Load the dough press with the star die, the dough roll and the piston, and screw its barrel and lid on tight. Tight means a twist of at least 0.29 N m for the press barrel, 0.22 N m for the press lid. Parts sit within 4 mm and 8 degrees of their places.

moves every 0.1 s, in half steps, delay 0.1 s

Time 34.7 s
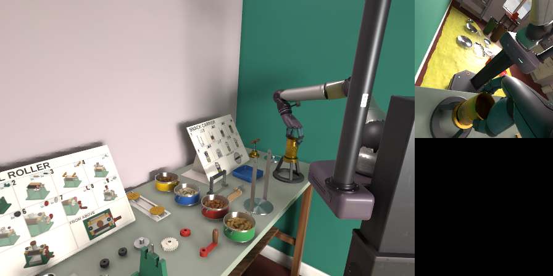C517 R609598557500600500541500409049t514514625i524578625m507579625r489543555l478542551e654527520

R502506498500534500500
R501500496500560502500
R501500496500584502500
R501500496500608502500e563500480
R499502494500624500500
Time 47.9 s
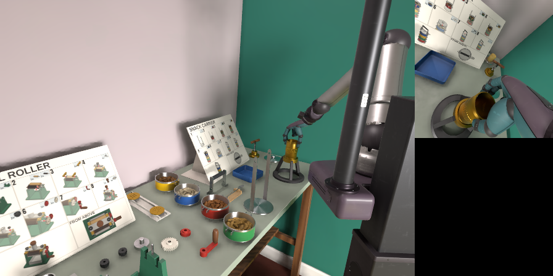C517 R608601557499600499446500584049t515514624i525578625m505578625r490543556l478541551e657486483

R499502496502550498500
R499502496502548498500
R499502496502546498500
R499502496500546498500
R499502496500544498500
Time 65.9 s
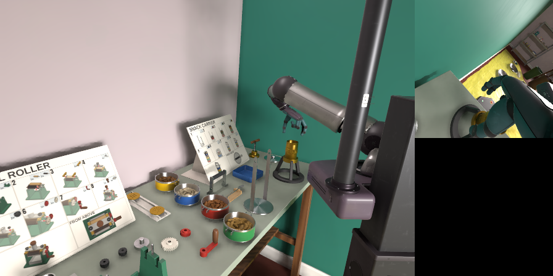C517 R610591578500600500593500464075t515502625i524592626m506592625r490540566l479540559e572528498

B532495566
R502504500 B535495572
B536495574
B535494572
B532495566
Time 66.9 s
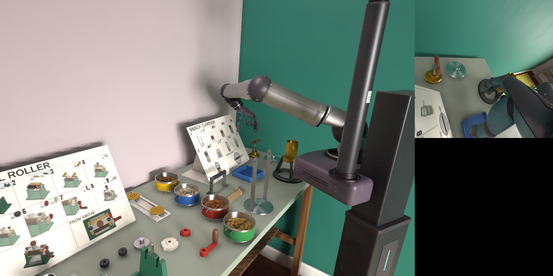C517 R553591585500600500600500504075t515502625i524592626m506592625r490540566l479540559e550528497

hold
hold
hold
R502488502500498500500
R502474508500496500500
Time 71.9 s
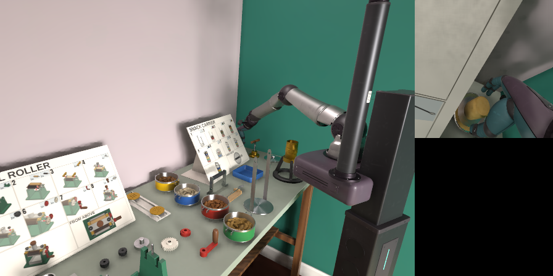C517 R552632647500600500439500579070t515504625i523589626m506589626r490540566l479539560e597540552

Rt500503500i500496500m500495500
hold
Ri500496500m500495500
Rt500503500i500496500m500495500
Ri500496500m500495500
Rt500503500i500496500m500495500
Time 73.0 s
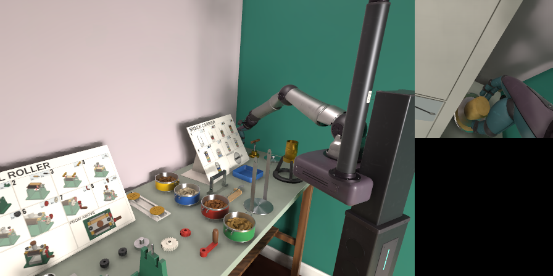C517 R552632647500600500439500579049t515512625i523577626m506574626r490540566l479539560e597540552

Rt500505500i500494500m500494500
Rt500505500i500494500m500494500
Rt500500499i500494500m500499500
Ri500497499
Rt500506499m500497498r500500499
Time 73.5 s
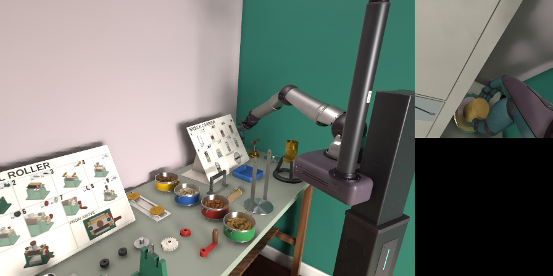C517 R552632647500600500439500579041t515513624i524569626m506570626r490540566l479539560e597540552

Rt500512499i500498499m500495498r500500497l500500497
Rt500508500i500499500m500497499
Rt500508500i500498500m500496499r500500497
Rr500500497l500500498
Ri499497499r500500497l500500498
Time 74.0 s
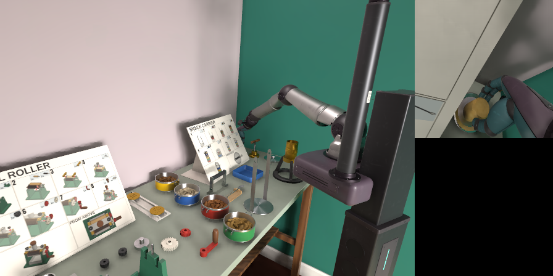C517 R552632647500600500439500579039t515515625i524570625m506569625r490540562l479539557e597540552

R502492500l500501498
R503476497t501508499r500501498l500501498
R505450497500498500500
R507420494500496500500
R511396485498488500500t500508499i500496500m500495499r499501498l500501499e514428480
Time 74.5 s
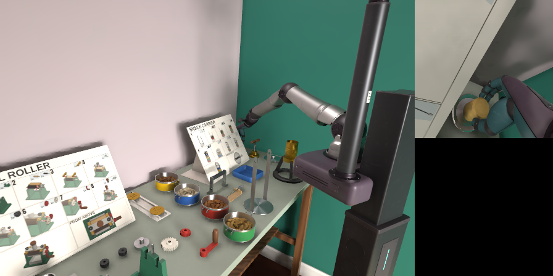C517 R553625647500600500438500579039t516516625i523570625m506569625r490541559l478540554e597535551

R520378471498478500500t500509499l500501498e529408475
R533374454500468500500m500494498e548394469
R543380437500462502500t500510499r500501498e564390465
R552394421500458500500l500500499
R555408408498456500500
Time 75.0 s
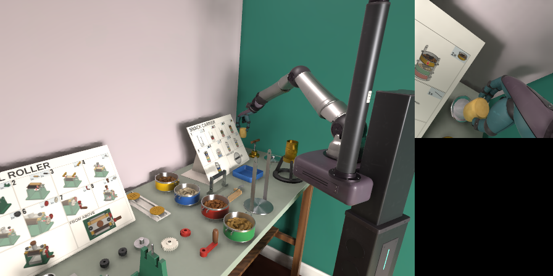C517 R558603639500600501425500566039t516516625i524570626m506569626r490542557l478541552e604518547

R559422397498454500500
R563432389498454500500
R571442386498454500500
R574450383498454500500
R576458381498454500500
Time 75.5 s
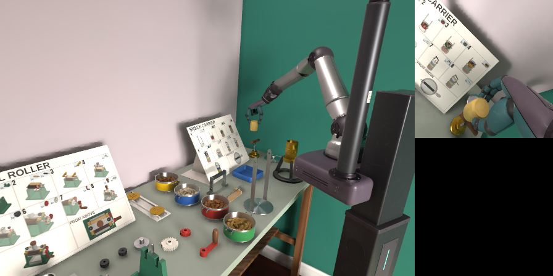C517 R571587617500600501408500539039t516516625i524570626m506569626r490542556l478541551e620498535

R574462375498456500500
R574468373498456500500
R576476372498454500500e537452426
R574484375498454500500
R571492376498454498500
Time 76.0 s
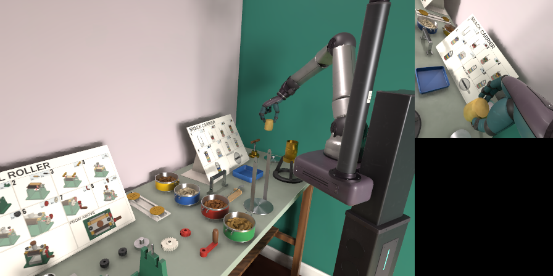C517 R588579589500600501400500504038t516516625i524570626m506569625r490542556l478541551e633484517

R571496378498456498500
R574500381498458498500
R574508389498464500500
R568516399498474500500
R553520416498484500500
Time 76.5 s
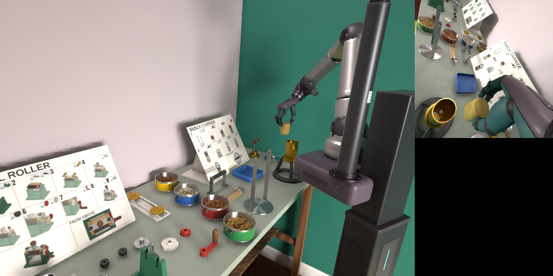C517 R603579565500600501403500476038t516516625i524570626m506569625r490542556l478541551e637478503

R538520440
R522518462
hold
hold
hold
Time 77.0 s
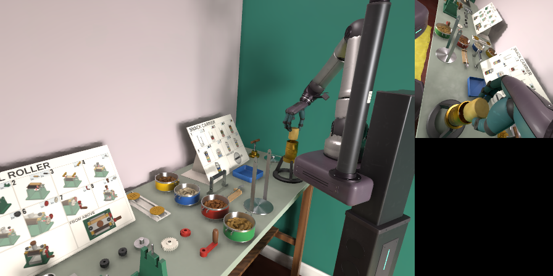C517 R608581557500600500404500473038t516516625i524570626m506569625r490542556l478541551e637476499

hold
hold
R502504500
R502506500
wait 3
R499512496
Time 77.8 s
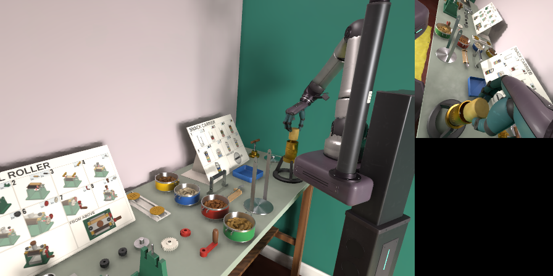C517 R608582557500600500404500473038t516516625i524570626m506569625r490542556l478541551e637477499

R499520494
R499528496
R502534498
R500542500
R500550500
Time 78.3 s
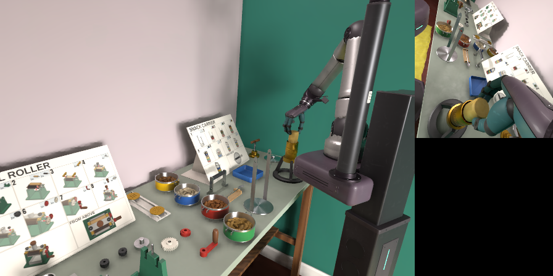C517 R608587557500600500404500473038t516516625i524570626m506569625r490542556l478541551e638478503

R498550498
R500544498
R500530498
hold
hold
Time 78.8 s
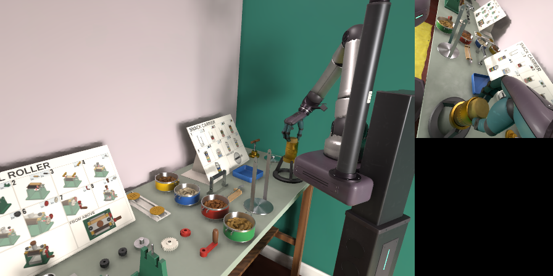C517 R608594557500600500404500473038t516516625i524570626m506569625r490542556l478541551e640480508

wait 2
Rt500505499i500498499m500498499
R500500500t499500500i500499500m500499500
Rt500498500i500502500m500502500
Rt500496500i500505500m500504500
R502500498t500491500i500514500m500514500r500499502l500500501
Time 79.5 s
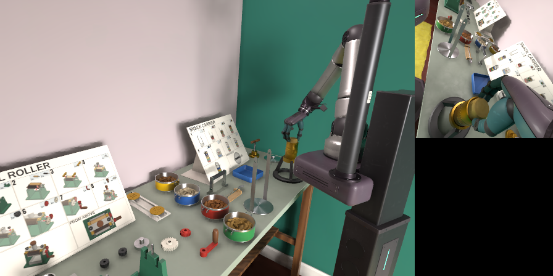C517 R607594557500600500404500473041t515514625i524570626m506570626r490542556l478541551e640480508

R502500498t500492500i500513500m500514500r500499504l501499504
R499492496t500497500l500499503
R496482491t500501500r500499507l501498505
R480476482t500503500r500499505
R460476468500498500500r500499505l501499504
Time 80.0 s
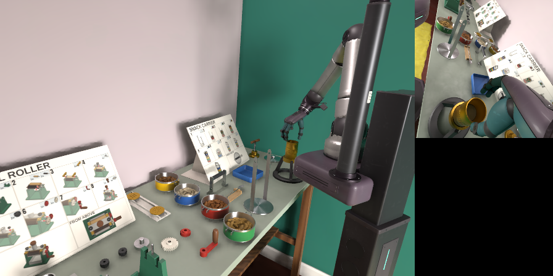C517 R607592556500600500404500473062t515508625i524585626m506585626r490541562l478540556e639478505

R434482451m500499500r500500502
R412486438
R398488427l500500501
R388490422
R388492419
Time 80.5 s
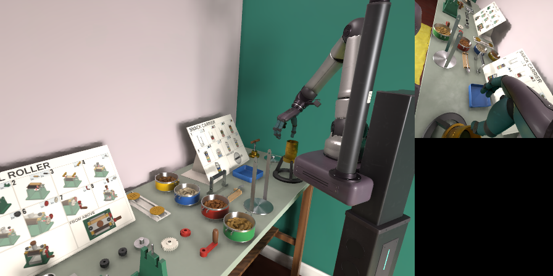C517 R593588546500600500404500472060t515509625i524585626m506584626r490540566l479539559e634475497

R388494419
R389496418
R390500420
R394504419
R394506419
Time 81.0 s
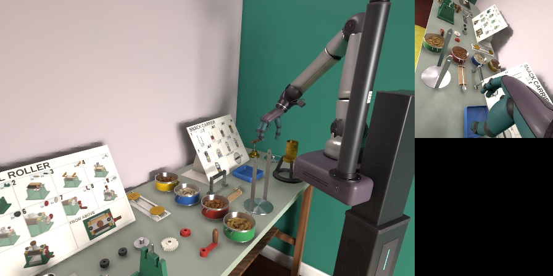C517 R567586528500600500404500472060t515509625i524585626m506584626r490540566l478539559e628473487

R393508417
R391510418
R399510424
R412510436
R436512453
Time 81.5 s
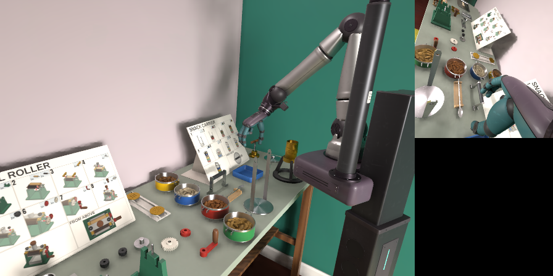C517 R545587511501600500404501472060t515510625i524585626m506584626r490540566l478539559e623474491

R458516468
R478512482
R490508492
hold
hold
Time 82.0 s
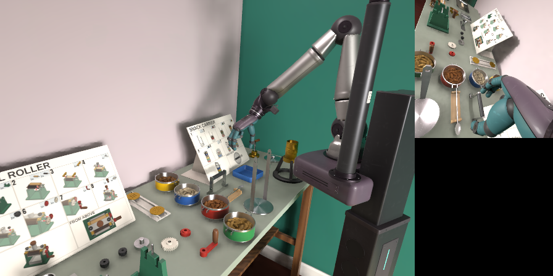C517 R537589506500600500404500472060t515510625i524585626m506584626r490540566l478539559e621475494

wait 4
R502504502
hold
hold
hold
B500501500
B495507500
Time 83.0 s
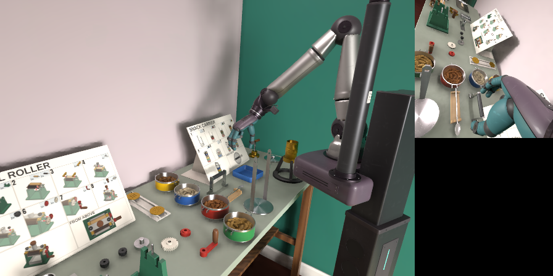C517 R537589506500600500404500472060t515510625i524585626m506584626r490540566l478539559e621475494

B486518501
B476531501
B469541501
B466546501
B466546501
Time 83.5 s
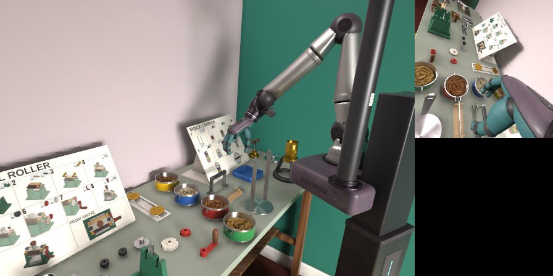C517 R529589490500600500404500472060t515510625i524585626m506584626r490540566l478539559e614475482

B469541501
B475533501
B484521501
B493509500
hold
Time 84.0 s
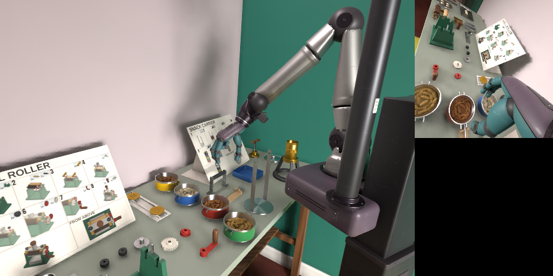C517 R519589470500600500404500471060t515510625i524585626m506584626r490540566l478539559e602475460

hold
hold
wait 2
R502502500
hold
Re492496483
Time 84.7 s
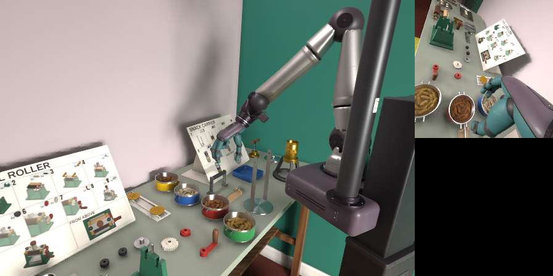C517 R519589471500600500404500471060t515510625i524585626m506584626r490540566l478539559e603475460

Re485496477
Re482496473
Re484496475
Re485498477
Re485498477
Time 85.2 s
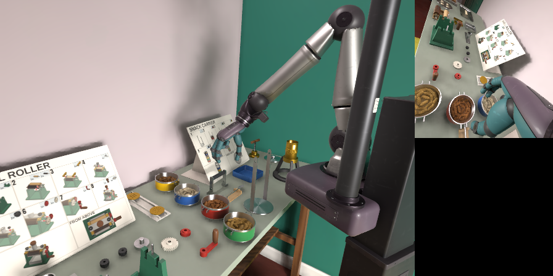C517 R519588471500600500404500471060t515510625i524585626m506584626r490540566l478539559e600474455

Re487498478
R497504497
R487510489e484502491
R472518477500502500500
R451530464500508500500
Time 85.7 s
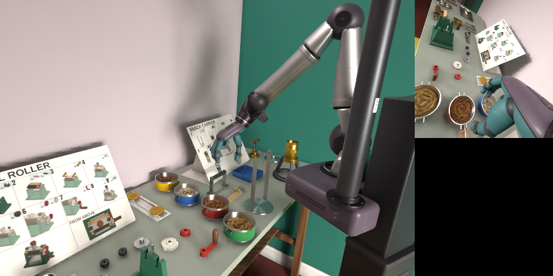C517 R519589470500600500404500471060t515510625i524585626m506584626r490540566l478539559e597474452

R432538452500516500500
R413546440500526500500
R401552432500532500500
R394558427500538502500
R394558427502540502500
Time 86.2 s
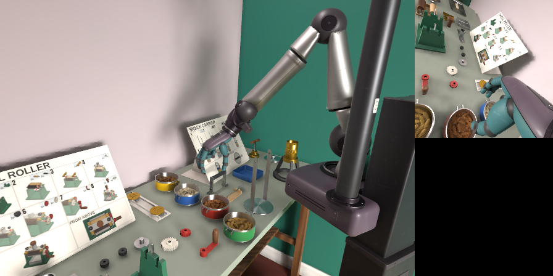C517 R504596460501600500401500484060t515510625i524585626m506584626r490540566l478539559e586477456

R398554431502538502500
R403548434502536502500e398538410
R402548436500538502500e404546417
R401554434500540502500e406556437
R398558429500540500500e408568457
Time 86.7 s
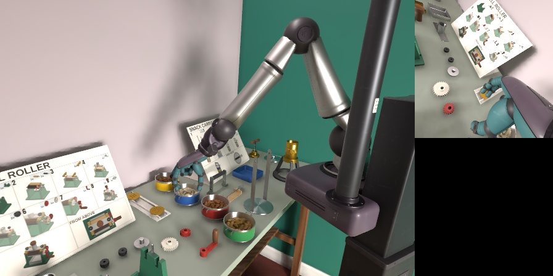C517 R483607446500600500401500511060t515510625i524585626m506584626r490540566l478539560e563486444

R397558425500540500500e410576463
R399558422500540502500
R404558421500540502500
R412560429500532502500
R423562441500524502500
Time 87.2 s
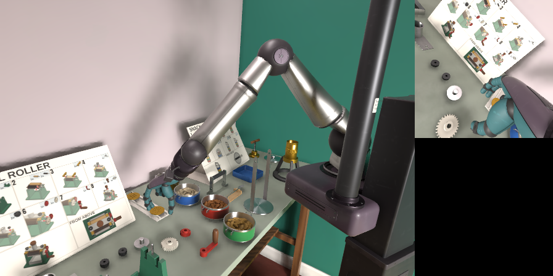C517 R461619430500600500408500539060t515510625i524585626m506584626r490540566l478539560e544502436

R444556459500514502500
R466546475500508502500
R483530487
R495516495
hold
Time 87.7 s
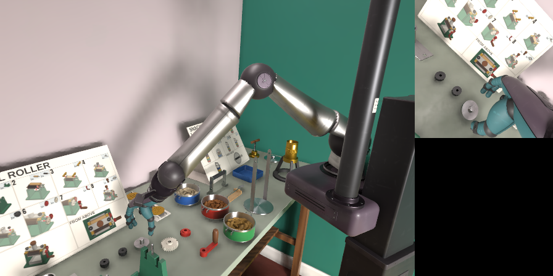C517 R449630421500600500413500550060t515510625i524585626m506584626r490540566l478539560e534517430

hold
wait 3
R502498502
hold
hold
hold
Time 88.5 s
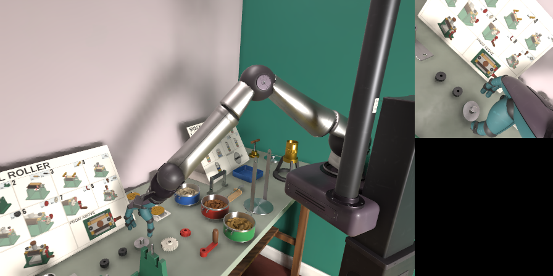C517 R449630422500600500413500550060t515510625i524585626m506584626r490540566l478539560e534517430

R502508500t500503500i500497500m500496500
R502520500t500504500i500490500m500495500
R502536500i500496500m500495500e489522488
R502546500t500504500i500495500m500494500e486528485
R502544500t500504500i500497500e489528486
R502534500500500500500e490522494
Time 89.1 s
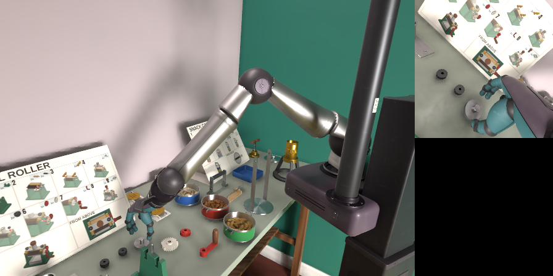C517 R449636421500600500413500550048t515514625i524578626m506577626r490540566l478539560e532521428

Rt499500500i500499500e495512495
R502508500t500504499i499497499m500497499l500500499
Rt500502500i500500499m500500499l501500500
hold
Ri500501500
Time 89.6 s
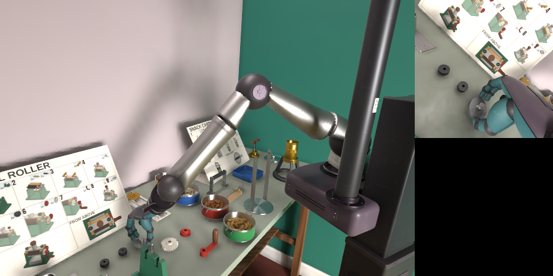C517 R449639421500600500413500550041t515518624i524575625m506575625r490540566l479539559e531523428

Rm500501501
Rt500505500i500496501m500496501
Rt500506500
Ri500496500m500495500
Rt500505500i500494500m500494500
Rt500505500i500494500m500494500
Rt500505500i500495500m500494500
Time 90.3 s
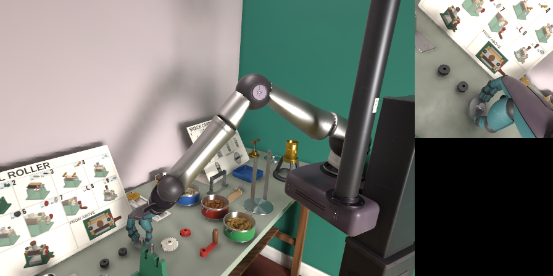C517 R449639421500600500413500550029t515524625i524569626m506569626r490540566l479539559e531523428

Rt500505500i500494500m500494500
Rt499505500i500494500m500494500
Rt499505500i500494500m500494500
Rt500505500i500494500m500494500
Rt500506500i500494500m500494500
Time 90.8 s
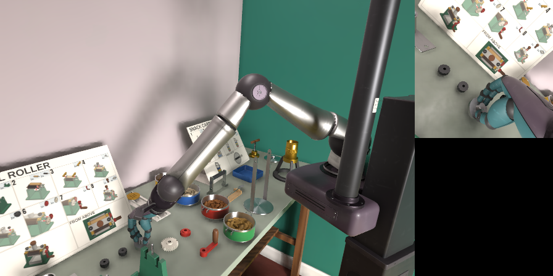C517 R449639421500600500413500550013t515532625i524560626m506560626r490540566l479539559e531523428

Rt500502499i500494499m500499499
Ri500495500
Rt501507498i499497499m500496498
Rt501511497m500494498r500500497l500500498
Rt501510498
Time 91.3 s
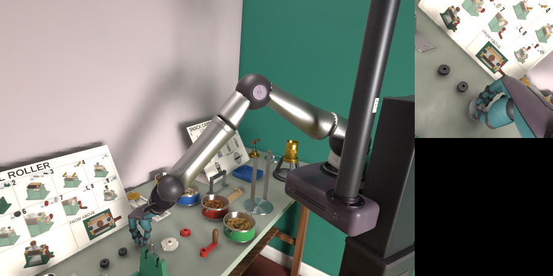C517 R449639421500600500413500550009t515533625i524555626m506558626r490540566l479539559e531523428

Rr500500497l500500497
Rt500508498i499496498r500500497l500500497
R502498502r500500497
R505486503
R510470508i499497499r500501498l500501498
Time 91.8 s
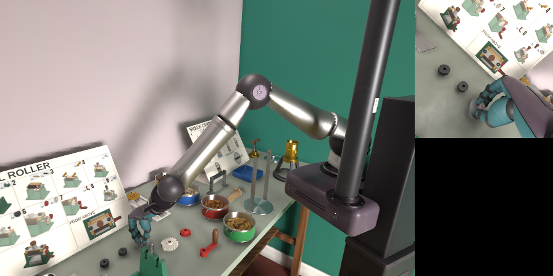C517 R449639421500600500413500550008t515534625i524556625m507558626r490540561l479539555e531523428

R526454525
R546446543
R570442564500502500500t500509498i499496499r500501499l500501499e549418520
R589444576500504500500t500509497r500501498e559412516
R602448582500506500500t500510497i499495498m499494498l500501499e566412512
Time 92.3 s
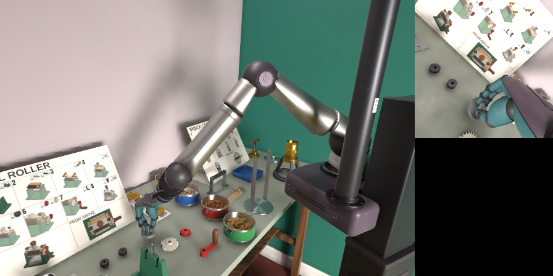C517 R457629429500600500414500550008t515534625i524556626m507558626r490541559l478541553e539508431

R609452584500506498500l500501498e568418511
R609454586500508498500r499501498
R610458588500508498500
R610464590500510500500
R611468592500510500500
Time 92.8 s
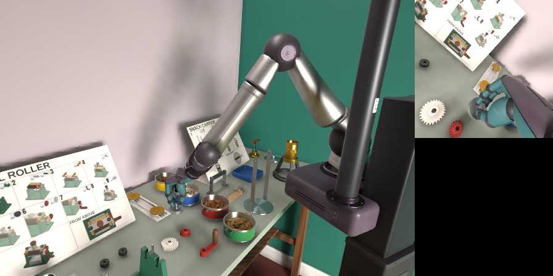C517 R477620445500600500416500554007t515534625i524556625m506557626r490542556l478542551e551495433

R610468596500510500500
R610466596500508498500
R611466594500508498500
R614466589500508498500
R613468585500510500500
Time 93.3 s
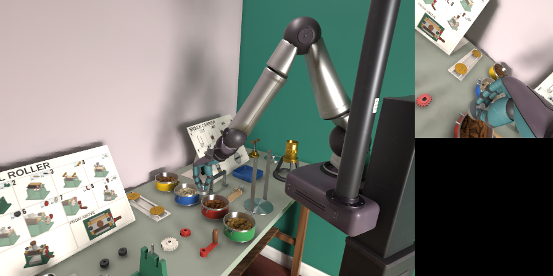C517 R499612465500600500419500559007t515534625i524556625m506557626r490543556l478542551e565484440

R611470586500510500500
R607472587500510500500
R606472589500508498500
R608470591500508500500
R608472589500508500500
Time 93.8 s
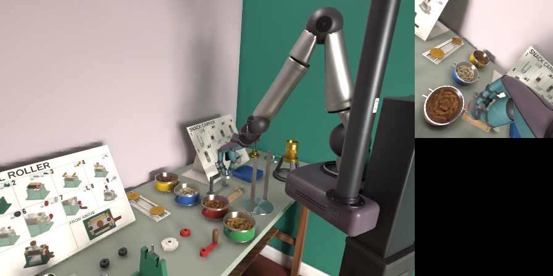C517 R524604486500600500424500565007t515534625i524556625m506557626r490543556l478542551e588476451

R596476581500508500500
R581482570502508498500t499510497i499497499
R569486562502506498500
R562486558502506500500
R559486552500506500500
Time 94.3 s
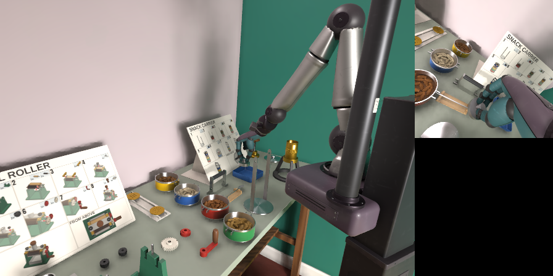C517 R541599500500600500427500569007t515534625i524556625m506557626r490543556l478542551e600474454

R558484549500506500500
R557486545
R560486546500504500500
R562486548500506500500
R567484551500506500500
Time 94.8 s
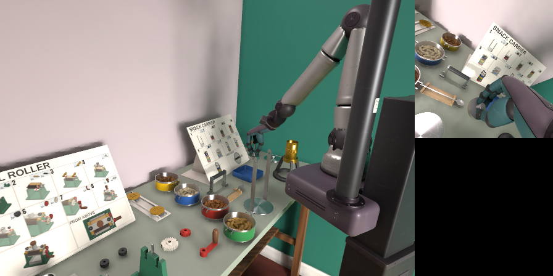C517 R553595510500600500430500571007t515534625i523556625m506558626r489543556l478542551e612474456

R572484556500506500500
R585482569500508500500
R596480583500508500500
R607478593500510500500
R612476596500510500500
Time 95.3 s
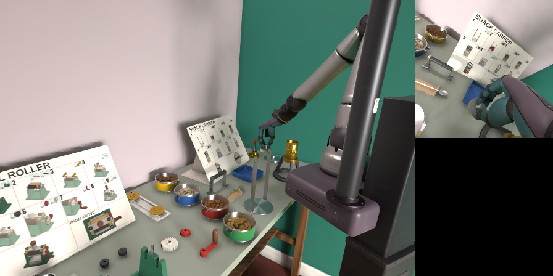C517 R571591525500600500433500575007t515534625i523556625m506558626r490543556l478542551e630477458

R613474594500510500500
R613476592500508500500
R610480590500506500500e555526518
R606488587500506500500t498509497m500493497
R596500579
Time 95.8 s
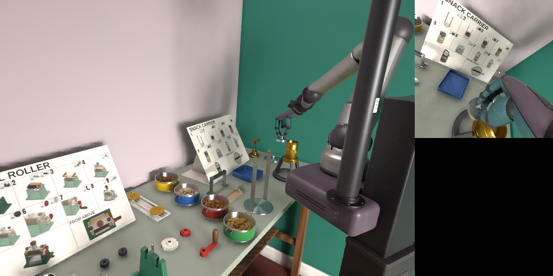C517 R594585545500600499438500578007t515534625i523556625m506558626r489543556l478542551e643482462

R582512566
R557524545
R534528525
R515522511
hold
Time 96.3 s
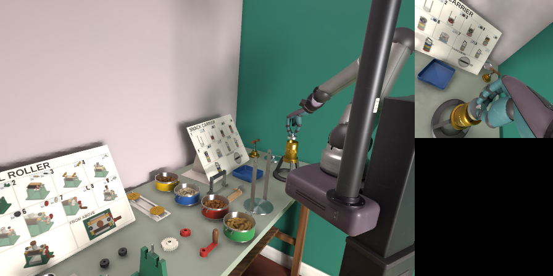C517 R608588556500600499439500579007t514534624i523556625m506558626r489543556l478542551e651488468

hold
hold
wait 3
R497506497
hold
hold
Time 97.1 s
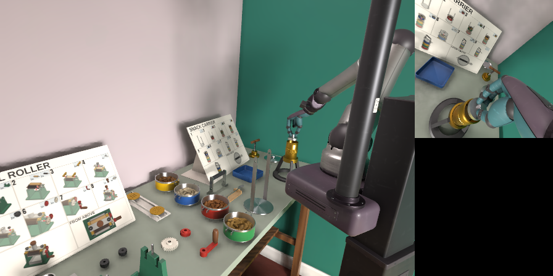C517 R608589557500600500439500579007t514534624i523556625m506558626r489543556l478542551e651488468

hold
hold
R502508500502500500500
R502514500
R502518500
R502520500
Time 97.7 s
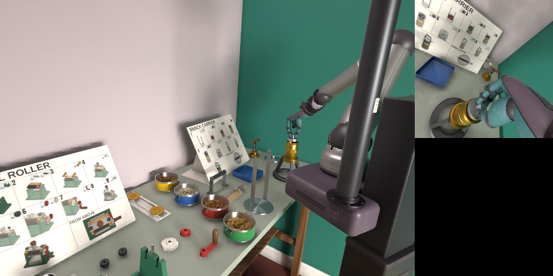C517 R608590557500600500439500579007t514534624i523556625m506558626r490543556l478542551e651488469

R502524500
R502528500
R500532500
R500532500
R500524500
